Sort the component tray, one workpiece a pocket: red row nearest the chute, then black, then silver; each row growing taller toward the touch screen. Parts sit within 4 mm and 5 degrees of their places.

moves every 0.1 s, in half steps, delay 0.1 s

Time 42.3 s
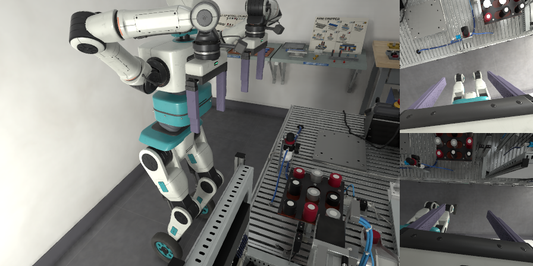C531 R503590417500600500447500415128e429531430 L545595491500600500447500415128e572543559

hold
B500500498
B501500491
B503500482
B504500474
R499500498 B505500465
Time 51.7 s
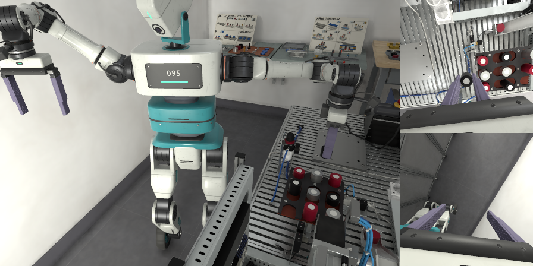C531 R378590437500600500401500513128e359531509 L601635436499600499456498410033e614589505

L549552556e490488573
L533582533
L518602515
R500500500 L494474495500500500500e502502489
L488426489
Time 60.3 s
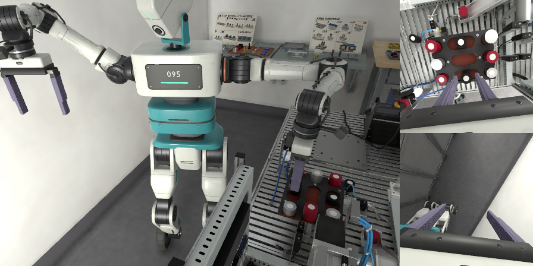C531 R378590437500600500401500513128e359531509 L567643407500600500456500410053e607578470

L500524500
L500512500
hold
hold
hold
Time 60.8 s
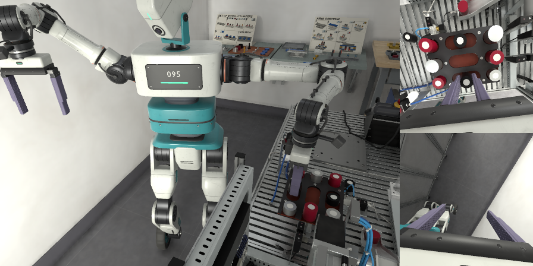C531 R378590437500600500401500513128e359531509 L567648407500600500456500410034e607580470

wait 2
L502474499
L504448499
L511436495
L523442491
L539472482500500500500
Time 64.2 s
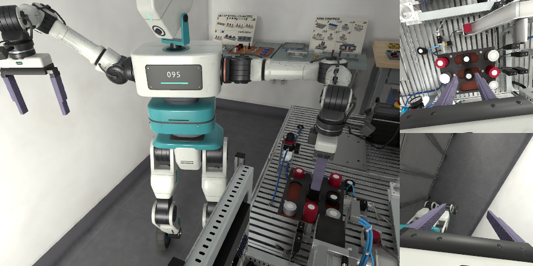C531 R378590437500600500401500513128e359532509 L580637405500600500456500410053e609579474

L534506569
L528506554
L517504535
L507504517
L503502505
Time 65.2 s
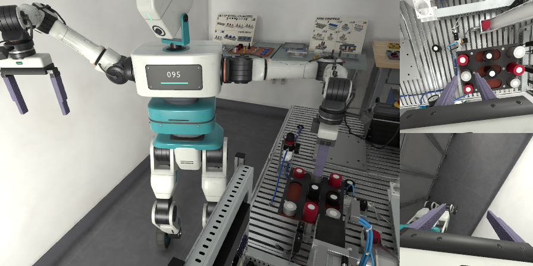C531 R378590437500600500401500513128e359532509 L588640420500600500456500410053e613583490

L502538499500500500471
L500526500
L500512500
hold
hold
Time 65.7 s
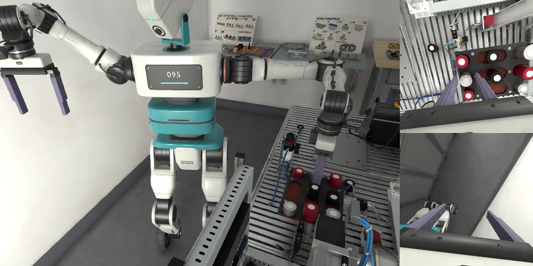C531 R378590437500600500401500513128e359532509 L588648420500600500456500410049e613584490

hold
hold
hold
L500474500
L497448500
L487436492
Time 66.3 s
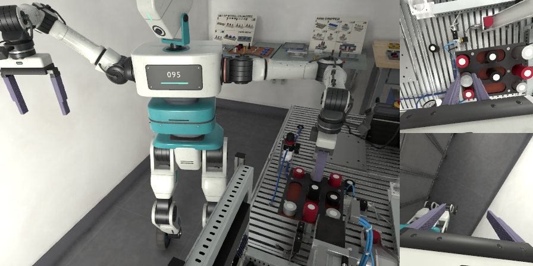C531 R378590437500600500401500513128e359532509 L588644420500600500456500410034e613584490

L474440484
L454464473
L438490463
L430508459e480480441
L432518459e480480443
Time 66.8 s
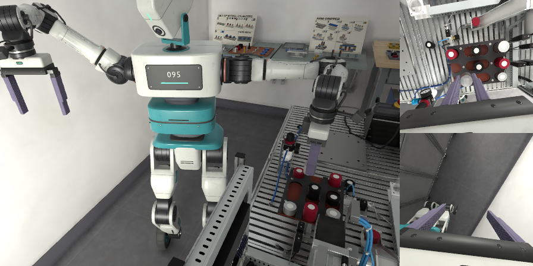C531 R378590437500600500401500513128e359532509 L577635413500600500456500410034e611581480

L448520468
L466520480
L484512491
hold
hold
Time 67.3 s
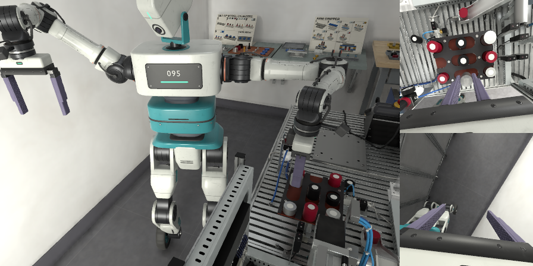C531 R378590437500600500401500513128e359531509 L567639407500600500456500410034e607578470

hold
L500518500
L500534500
L500538500
L502530499
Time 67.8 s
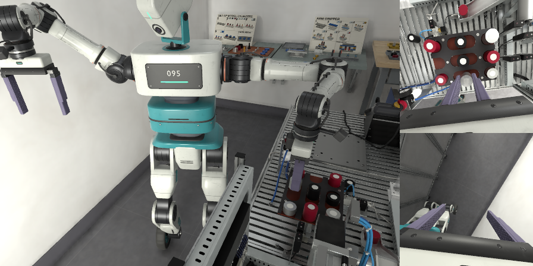C531 R378590437500600500401500513128e359531509 L567644407500600500456500410034e607579470

L501522502
L501512502498500501519
L500506500
L500502500500500500500
hold
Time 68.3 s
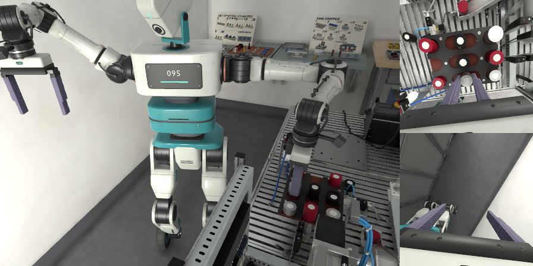C531 R378590437500600500401500513128e359531509 L567648407500600499456499410044e608580471

hold
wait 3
L500478500
L502456499
L511448495
L524452488
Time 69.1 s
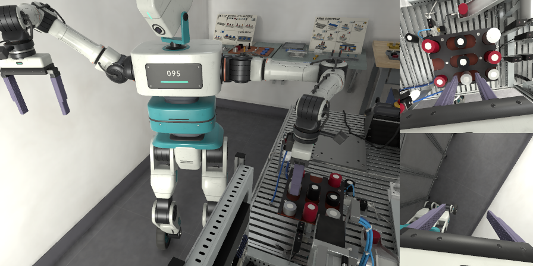C531 R378590437500600500401500513128e359531509 L567644407500600500456499410053e608579471

L539474480
L550496474
L546506478
L531506485
L516502491
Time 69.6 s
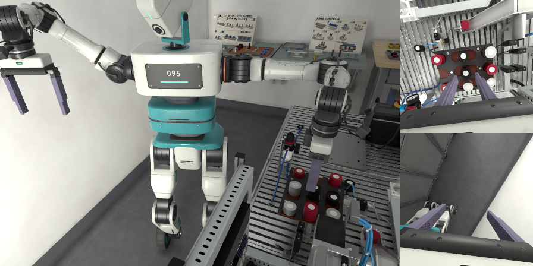C531 R378590437500600500401500513128e359531509 L577638402499600500456500410053e607579471

hold
hold
hold
L498518501
L498534501
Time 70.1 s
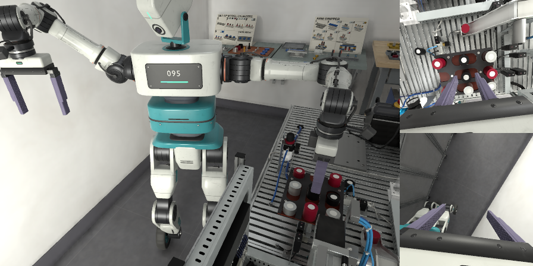C531 R378590437500600500401500513128e359531509 L579639401500600500456499410053e607579470

L500542503
L500538500500500500471
L500526500
L500512500
hold
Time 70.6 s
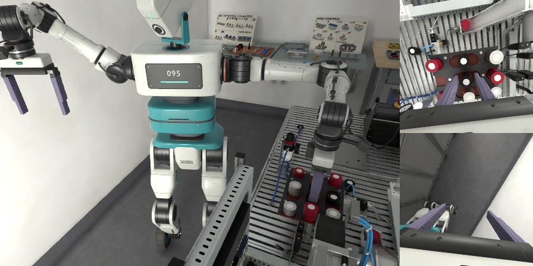C531 R378590437500600500401500513128e359531509 L579648401500600500456500410038e608580471

L500502500
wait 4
L498476501
L501450504e500486503
L507436520e504484517
L515440538
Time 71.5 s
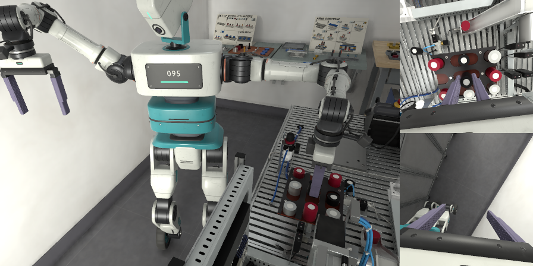C531 R378590437500600500401500513128e359531509 L579643402500600500456500410034e608579471

L530470564
L542502581
L537520570
L525520546
L513512522
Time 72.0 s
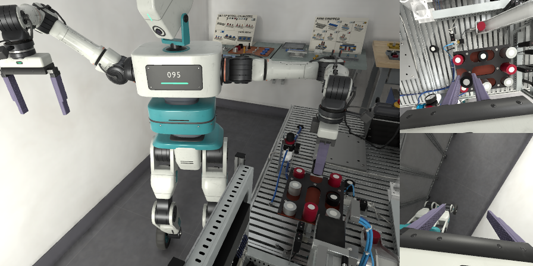C531 R378589437500600500401500513128e359532509 L587637418500600499457499410034e613583488

hold
hold
hold
L500518500
L500536500
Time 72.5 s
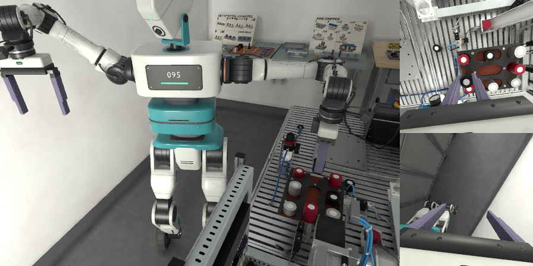C531 R378590437500600500401500513128e359532509 L588639421500600500456500410034e613584490

L500538500
L500532500
L502522499
L501512502500500500519
L500506500
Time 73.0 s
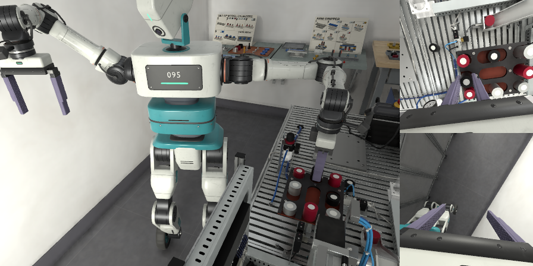C531 R378590437500600500401500513128e359532509 L588647421500600500456500410034e613584491

hold
hold
hold
hold
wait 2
L502478499
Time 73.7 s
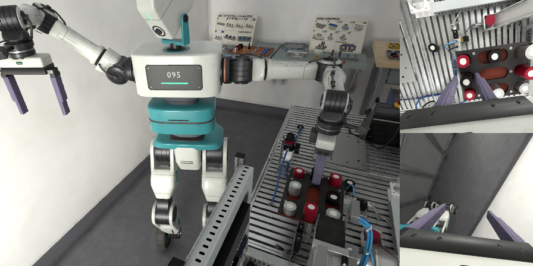C531 R378590437500600500401500513128e359532509 L588648421500600500456500410053e613584491

L500458500
L491450504
L478454510
L458474517
L446496521
